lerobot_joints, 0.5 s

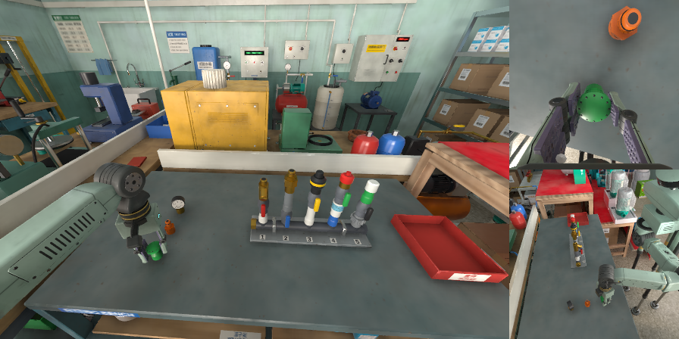R joints -98 96 79 112 80 98 144, 563 293 40, 0 0 -100, 34 -94 0, 37. Torso joints 617. Base. Camera 245 2 518, 84 1 -54, 2 -100 0
{"j1.pos": -97.8, "j2.pos": 96.4, "j3.pos": 79.2, "j4.pos": 112.4, "j5.pos": 79.6, "j6.pos": 97.7, "j7.pos": 144.3, "grip.pos": 31, "t1.pos": 617.5, "forward.pos": 0.0, "left.pos": 0.0, "turn_left.pos": 0.0}

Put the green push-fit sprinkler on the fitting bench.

{"j1.pos": -98.0, "j2.pos": 96.0, "j3.pos": 79.7, "j4.pos": 112.7, "j5.pos": 80.1, "j6.pos": 97.3, "j7.pos": 144.3, "grip.pos": 24, "t1.pos": 617.5, "forward.pos": -0.1, "left.pos": 0.1, "turn_left.pos": 0.0}
